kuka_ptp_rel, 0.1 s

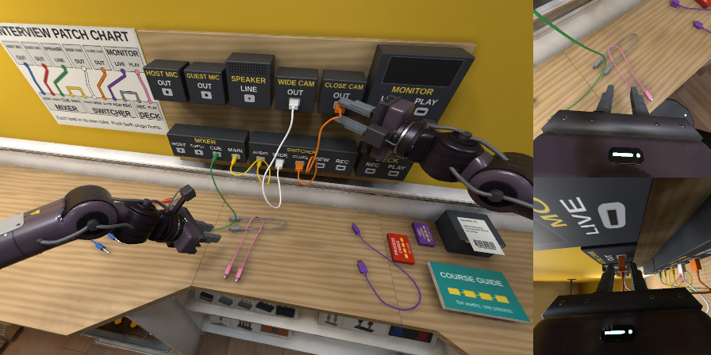R joints 96 84 -101 122 5 2 -2, 581 -186 415, 77 64 0, 0 0 -100, 28. L joints 70 67 -85 121 -43 -9 79, 474 126 131, 35 -51 -79, -82 -57 0, 30. Torso joints 742. Base. Head -2 44. Camera 137 -4 656, 72 -3 -70, -4 -100 0

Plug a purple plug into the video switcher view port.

R: PTP_REL {A1 -0.11, A2 1.84, A3 0.12, A4 0.99, A5 -0.20, A6 0.84, A7 -0.24}
L: PTP_REL {A1 0.00, A2 0.03, A3 0.00, A4 0.09, A5 0.00, A6 -0.05, A7 0.03}
